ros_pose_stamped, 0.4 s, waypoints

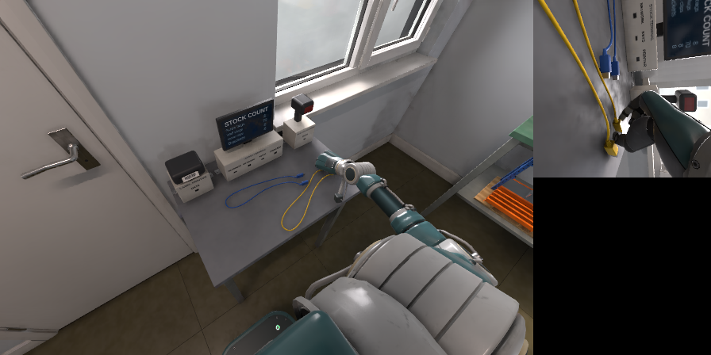R 461 -559 15, 37 -53 -76, 88 47 9, 12, tips 14 28 124, 16 66 125, 6 43 75, -10 40 66, -21 39 60. Base. Head -33 52. Camera 114 -46 673, 52 -33 -79, -55 -84 0
pose: {position: {x: 0.4608, y: -0.5591, z: 0.0154}, orientation: {x: 0.494, y: 0.797, z: -0.138, w: 0.318}}
gripper: {position: 0.0118}
thumb: {thumb_x: 0.0140, thumb_y: 0.0277, thumb_z: 0.1245}
index: {index_x: 0.0155, index_y: 0.0655, index_z: 0.1254}
middle: {middle_x: 0.0062, middle_y: 0.0435, middle_z: 0.0747}
ring: {ring_x: -0.0098, ring_y: 0.0399, ring_z: 0.0665}
little: {little_x: -0.0212, little_y: 0.0389, little_z: 0.0598}
base: {forward: 0.0000, left: 0.0000, turn_left: 0.000}
head: {pan: -0.577, tilt: 0.906}

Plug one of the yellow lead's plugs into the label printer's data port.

pose: {position: {x: 0.4609, y: -0.5589, z: 0.0146}, orientation: {x: 0.495, y: 0.798, z: -0.137, w: 0.317}}
gripper: {position: 0.0025}
thumb: {thumb_x: 0.0150, thumb_y: 0.0337, thumb_z: 0.1245}
index: {index_x: 0.0156, index_y: 0.0591, index_z: 0.1255}
middle: {middle_x: 0.0062, middle_y: 0.0434, middle_z: 0.0747}
ring: {ring_x: -0.0098, ring_y: 0.0399, ring_z: 0.0668}
little: {little_x: -0.0214, little_y: 0.0388, little_z: 0.0590}
base: {forward: -0.0001, left: -0.0001, turn_left: 0.000}
